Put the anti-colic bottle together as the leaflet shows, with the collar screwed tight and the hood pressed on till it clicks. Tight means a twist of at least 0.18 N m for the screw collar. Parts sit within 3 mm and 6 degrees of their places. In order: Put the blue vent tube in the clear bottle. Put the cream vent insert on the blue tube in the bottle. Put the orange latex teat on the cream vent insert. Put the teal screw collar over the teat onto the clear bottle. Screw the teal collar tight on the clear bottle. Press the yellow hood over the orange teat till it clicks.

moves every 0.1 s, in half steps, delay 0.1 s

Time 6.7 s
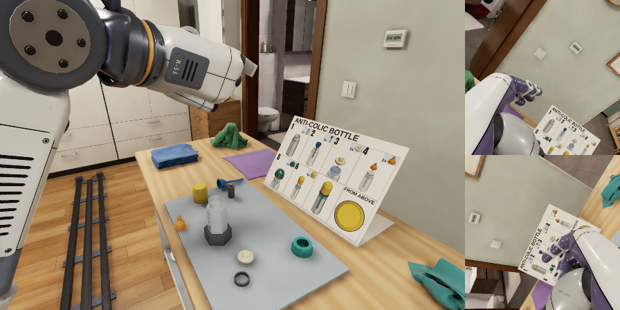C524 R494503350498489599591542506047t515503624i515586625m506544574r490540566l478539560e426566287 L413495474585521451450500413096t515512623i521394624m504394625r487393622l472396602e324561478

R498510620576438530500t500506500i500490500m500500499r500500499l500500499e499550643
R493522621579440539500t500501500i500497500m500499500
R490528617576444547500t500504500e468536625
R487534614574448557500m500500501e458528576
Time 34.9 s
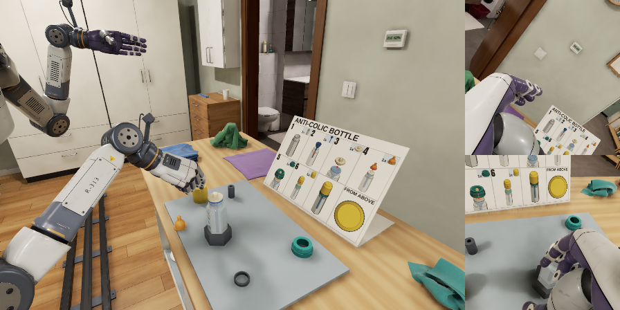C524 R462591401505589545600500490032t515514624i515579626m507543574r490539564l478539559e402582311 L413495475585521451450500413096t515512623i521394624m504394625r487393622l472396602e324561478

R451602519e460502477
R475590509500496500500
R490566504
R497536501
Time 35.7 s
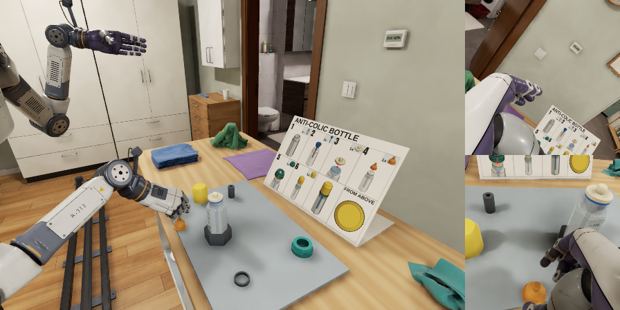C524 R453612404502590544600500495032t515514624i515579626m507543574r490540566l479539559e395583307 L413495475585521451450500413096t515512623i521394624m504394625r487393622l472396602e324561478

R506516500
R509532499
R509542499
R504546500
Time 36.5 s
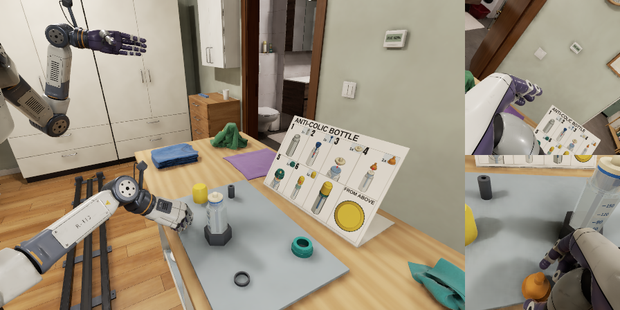C524 R455623404502590544600500495025t515518624i515574626m507543574r490540566l479539559e395583307 L413495475585521451450500413096t515512623i521394624m504394625r487393622l472396602e324561478

Rt500504500i500494500
Ri500494500
Rt500504500i500494500
Rt500504500i500494500
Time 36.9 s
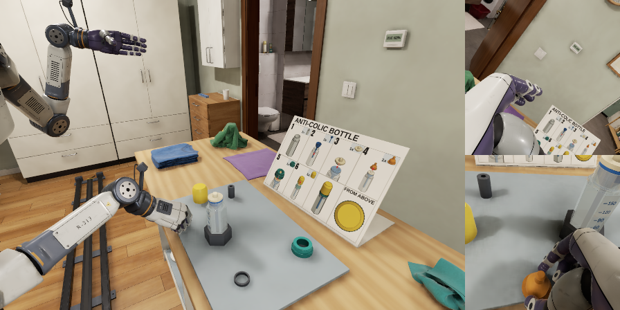C524 R455624404502590544600500495018t515522624i515568626m507543574r490540566l479539559e395583307 L413495475585521451450500413096t515512623i521394624m504394625r487393622l472396602e324561478

Rt500504500i501494500
Rt500502500i500496499
R500490500t500507498i501491497m500500499r500500499l500500499
R501470498t501513497i502487496m500500497r500500497l500500497
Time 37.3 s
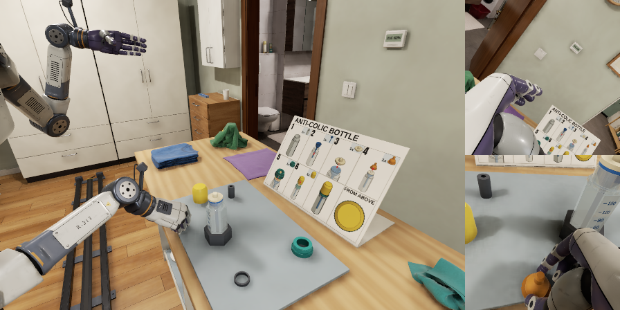C524 R455623404502590544600500495016t515523625i515565626m507543574r490540565l479539559e395583307 L413495475585521451450500413096t515512623i521394624m504394625r487393622l472396602e324561478

R507438499t501515496i502487496
R515404495t501516496i502486496m500500497r500500497e525496502
R528382490m500500497r500500497l501501498e542494504
R544376482m500500497l501501498e555492508
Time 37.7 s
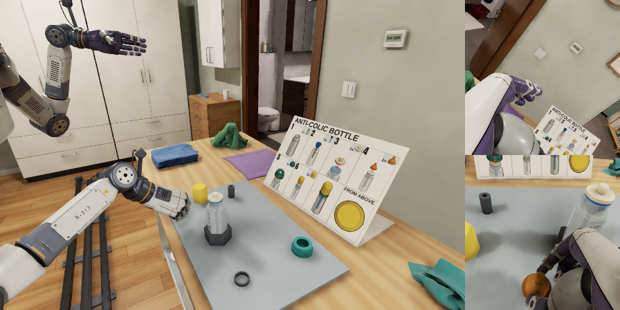C524 R457607403503590544600500495014t515524624i515564625m507543570r491540562l479539556e399582307 L413495475585521451450500413096t515512623i521394624m504394625r487393622l472396602e324561478

R565384475m500500497r500500497l501501498e568488509
R583394467m500500497r500500497l500500498
R594418461
R600446457t502514497m500500497r499501498l500500498
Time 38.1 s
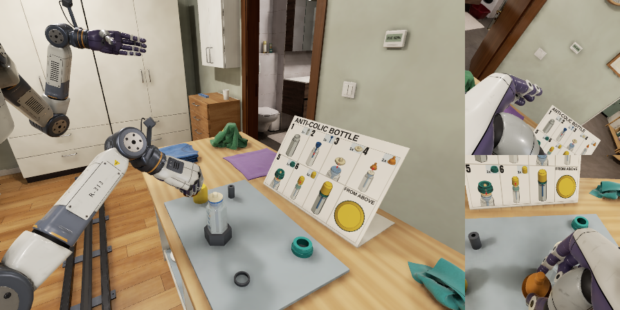C524 R472586397502590544600500495014t515525624i515564625m507544566r491540558l479540553e413579308 L413495475585521451450500413096t515512623i521394624m504394625r487393622l472396602e324561478

R589474463
R563500474
R534510486m500501498r500501499l500501499
hold
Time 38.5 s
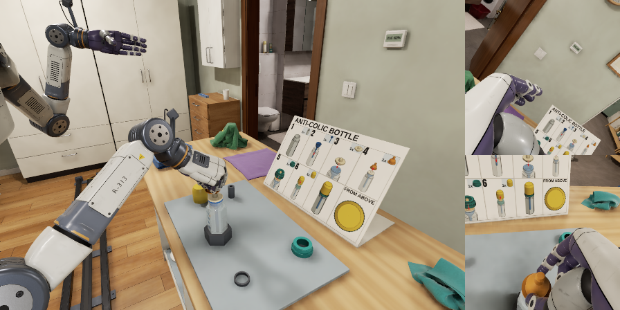C524 R485584392502590544600500495014t515524624i515564625m507544564r490541557l479540552e420576306 L414495475585521451450500413096t515512623i521394624m504394625r487393622l472396602e324561478

R503502499
Rr500502499l500501499
hold
R500502500
R500504500
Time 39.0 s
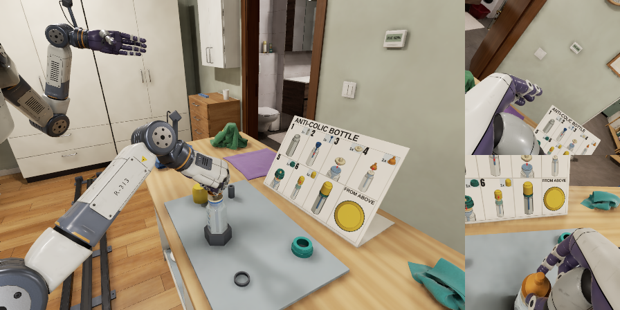C524 R485585392502590544600500495015t515524624i515564625m507545563r490543556l478542551e419576306 L413495475585521451450500413096t515512623i521394624m504394625r487393622l472396602e324561478

R500510500499500502500
R500514500
R499518502501500503500
R500516500
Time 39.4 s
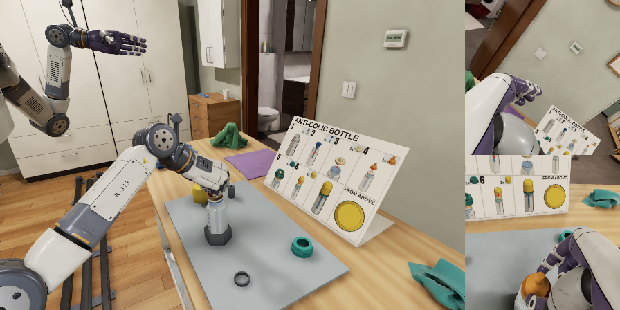C524 R485587392501590544600501495015t515524624i515564625m507545563r490543556l478542551e419576306 L413495475585521451450500413096t515512623i521394624m504394625r487393622l472396602e324561478

R500510500
hold
hold
Rt501511498i502489497
Rt500504499i500496499
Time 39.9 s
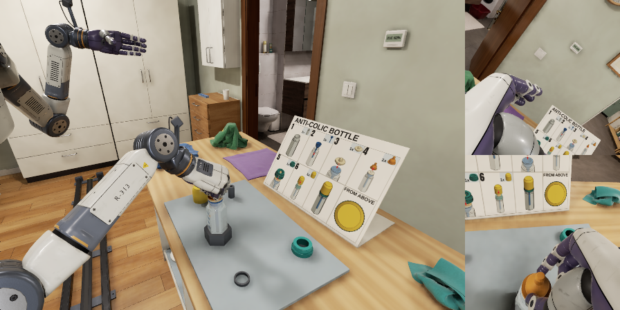C524 R485588392501590544600501495015t515524624i515564625m507545563r490543556l478542551e418577306 L413495475585521451450500413096t515512623i521394624m504394625r487393622l472396602e324561478

Rt500499500i500501500
R500494500
R503474499t500498500i500503500
R507452499497498501500t500496500i500504500e532488507
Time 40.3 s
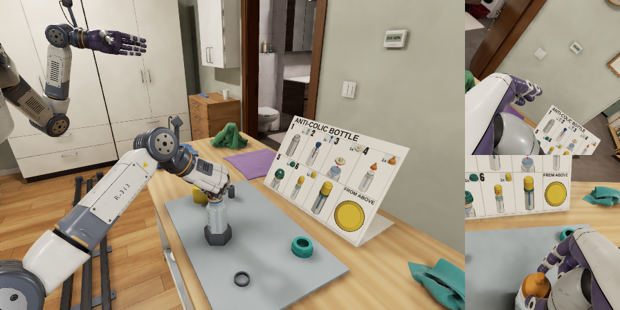C524 R485587392501590544600501495018t515522624i515566626m507545563r490543556l478542551e419576306 L413495475585521451450500413096t515512623i521394624m504394625r487393622l472396602e324561478

R521432496493492501500t500484500i500519500m500499505r500498504l500498504e556476510
R540426493487486499500t500484500i500520500m500498507r500499504l500499503
R564442486483480499500t500489500m499498507r500498507l501498506
R586474481478474500500t500496500m499500506l500499503
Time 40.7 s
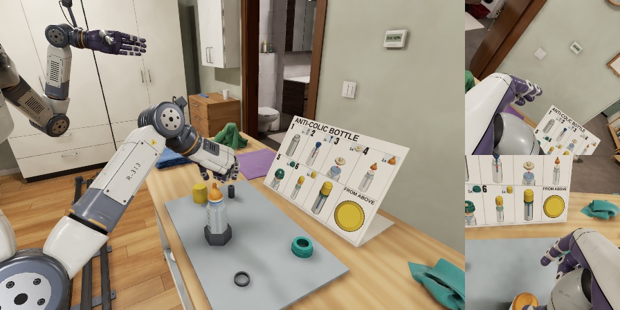C524 R492574390498593538600501503042t515507624i515586626m507543569r490541560l478540554e431571308 L413495475585521451450500413096t515512623i521394624m504394625r487393622l472396602e324561478

R608510475473470497500m499501505r500500504l500500503
R620540472472468495500m500501503r500500502l500500502
R623566471473468493500r500500502
R618584471475468492500
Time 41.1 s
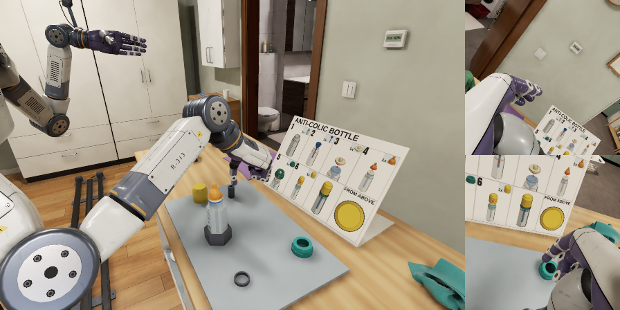C524 R514580384494598519597501523044t515506624i515588626m506543574r490541565l478540558e444561308 L413495475585521451450500413096t515512623i521394624m504394625r487393622l472396602e324561478

R608598474476470490500r500500501l501500501
R599608476479474489500
R586616480482478490500l500500501
R572618482484482491500
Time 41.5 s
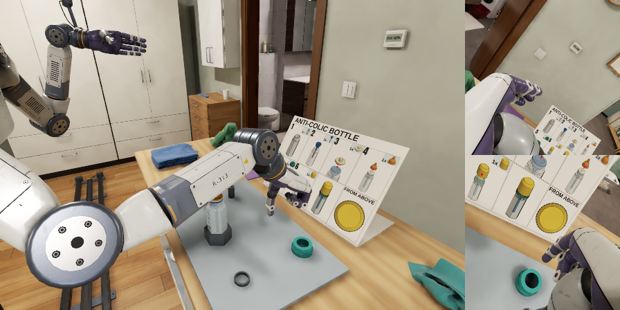C524 R536603378497600503591501542044t515506624i515588626m506543574r490541566l479540559e450555314 L413495475585521451450500413096t515512623i521394624m504394625r487393622l472396602e324561478

R546600489490488492500m500500501
R524574495
R508542497
R500518500
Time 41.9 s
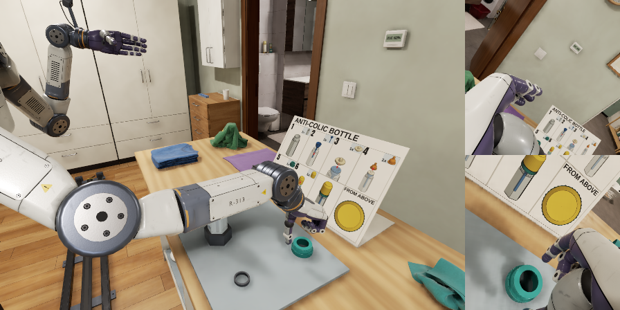C524 R541615377500600500589500546044t515506624i515588626m506543575r490541566l478540559e451554320 L413495475585521451450500413096t515512623i521394624m504394625r487393622l472396602e324561478

R498506499500500500500
R499502502
hold
hold
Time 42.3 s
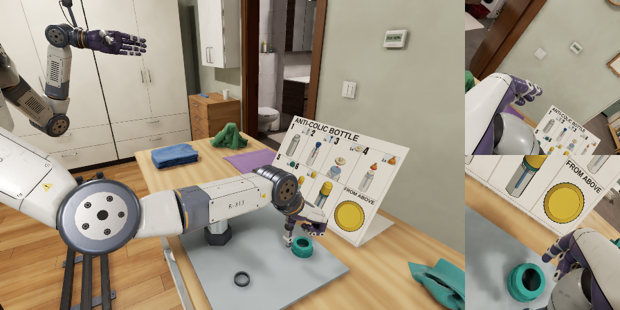C524 R541615377500600500589500546044t515506624i515588626m506543575r490541566l478540559e451554321 L413495475585521451450500413096t515512623i521394624m504394625r487393622l472396602e324561478

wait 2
Rt500498500i501503500m500500504
Rt500492500i504509500m499502520
Rt500486500i506513500m499523542
Rt500485498i506512499m500555544
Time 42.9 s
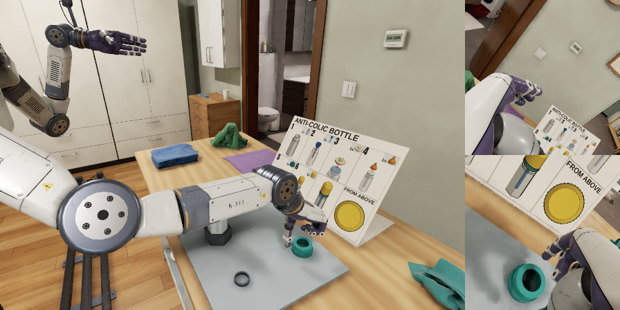C524 R541615377500600500589500546058t515498625i518597626m505546597r490541566l478540559e451554321 L413495475585521451450500413096t515512623i521394624m504394625r487393622l472396602e324561478

Rt500489498i505507499m501553528
Ri503505499m501540508
Rm501518500
hold
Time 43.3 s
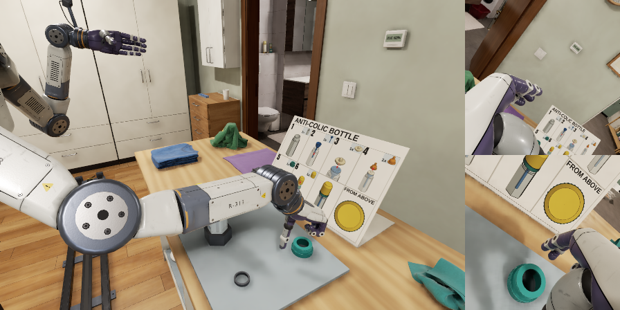C524 R541615377500600500589500546096t515488623i523606624m506603625r490541566l478540559e451554321 L413495475585521451450500413096t515512623i521394624m504394625r487393622l472396602e324561478

hold
hold
R502502501t500511502i500495501m500494500
R504506502t500517502i500488501m500488500
R507510505t500515501i500487501m500488500
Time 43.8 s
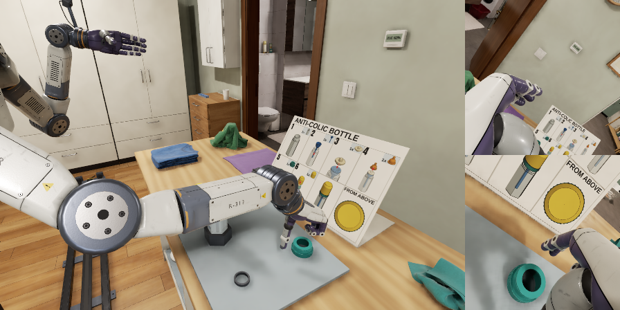C524 R541616377500600500589500546088t515497625i523599626m506600625r490541566l478540559e452554321 L413495475585521451450500413096t515512623i521394624m504394625r487393622l472396602e324561478

R508516506t500509500i500489500m500488500
R506520507t500501500i500499500m500498500
R505522504t500509500i500495500m500494500r500500498l501500499
R504520502t500505500m500495500r500500501l501500500
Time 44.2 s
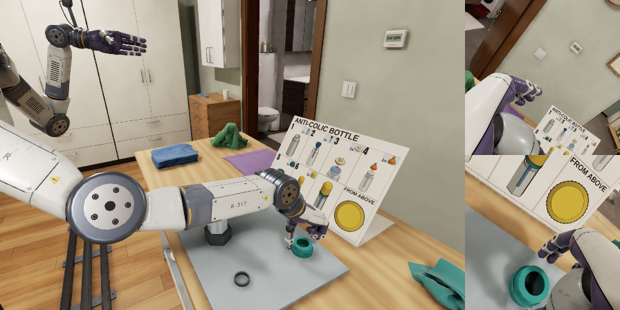C524 R542619378500600500589500546070t515506625i523591626m506591625r490541565l479540559e452553325 L413495475585521451450500413096t515512623i521394624m504394625r487393622l472396602e324561478

R502516501t500503500i500497500m500495500
Rt500502500i500496500m500495500
Rt500503500m500495500
R500500500500502500500t500502500m500495500
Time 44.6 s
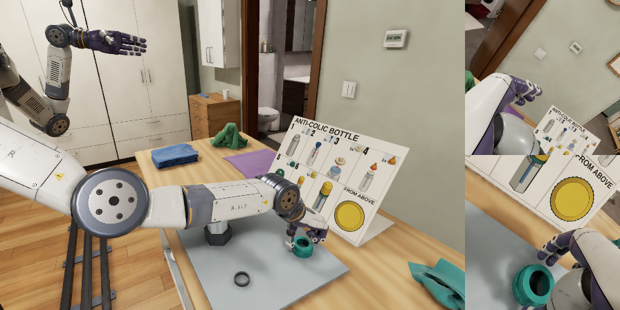C524 R542621378500600500589500546058t515511625i523585626m506584625r490541566l479540559e452553327 L413495475585521451450500413096t515512623i521394624m504394625r487393622l472396602e324561478

Rt500503500i500496500m500495500
Rt500503500i500496500m500495500
Ri500496500m500495500
Rt500504500i500495500m500495500
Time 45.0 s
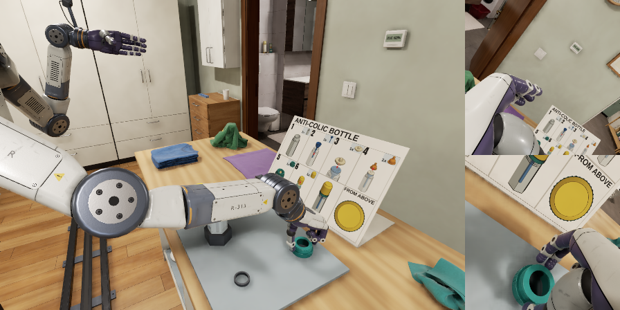C524 R542621378500600500589500545050t515514625i523581626m506578625r490541566l479540559e452553327 L413495475585521451450500413096t515512623i521394624m504394625r487393622l472396602e324561478

Ri500495500m500495500
Rt500504500i500495500m500495500
R498488499500494500500t500499500i500494500m500501500
R495466502500484500500i500494500m500501500
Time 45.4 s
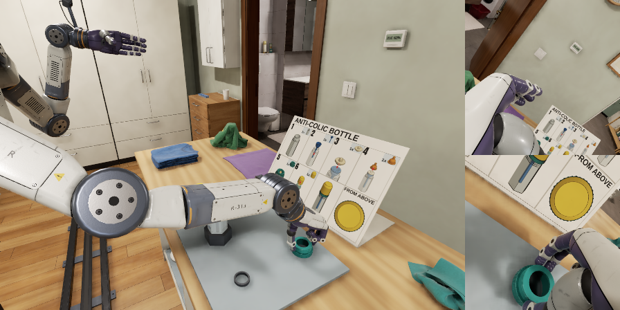C524 R542621378500600500589500546045t515515625i523575626m506575626r490541566l479540559e452553326 L413495475585521451450500413096t515512623i521394624m504394625r487393622l472396602e324561478

R481438503500462500500t500502499i500499499m500499499
R464414509500434500500t501511499i500497499m500494499r500500499
R445400512500412500500t501520497i500494499m500491498r500500497l500500497
R437398517502400501500t501523495i499490498m500489497
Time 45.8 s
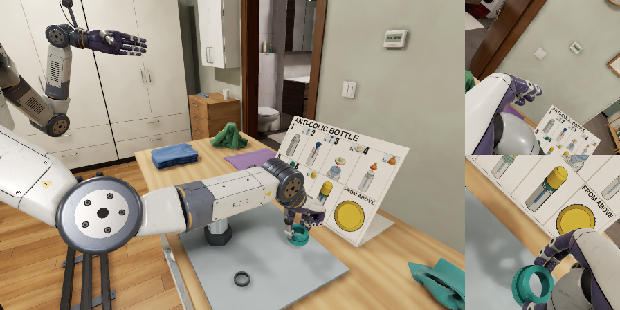C524 R536606380501600499566500575042t515517625i524574625m506574625r490541565l479540559e453552316 L413495475585521451450500413096t515512623i521394624m504394625r487393622l472396602e324561478

R430406518501396503500t501521496r500500497
R430412518501396503500t501521496i499488498m499488497r500500497l500500498
R427418519501396503500i499489498l501501498
R427422519501396503500r499500497l501501498
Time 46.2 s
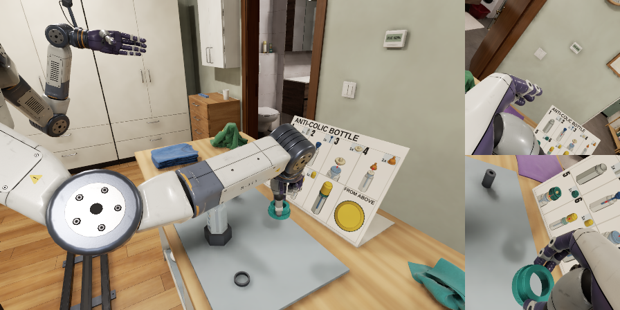C524 R523589383501600499503501600041t515517624i524573625m506574625r491540562l479540555e458546314 L413495475585521451450500413096t515512623i521394624m504394625r487393622l472396602e324561478

R425430519501398503500r499500497l500501498
R425434519499396502500
R422438520499396502500r500501497l500500498
R422444522498396504500e522454552
